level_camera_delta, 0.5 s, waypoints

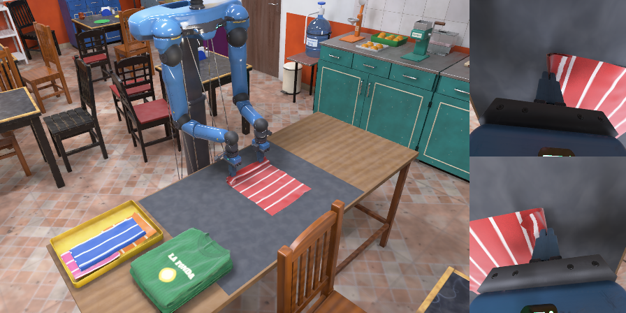R -50 1142 1534, 0 100 0, -66 0 75, 2. L 107 1141 1661, -1 100 1, 66 1 -76, 2. Base. Camera 1981, -2 56 83, 100 3 0

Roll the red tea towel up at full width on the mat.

R515491484516500514501 L513492485515500514501 B500500500
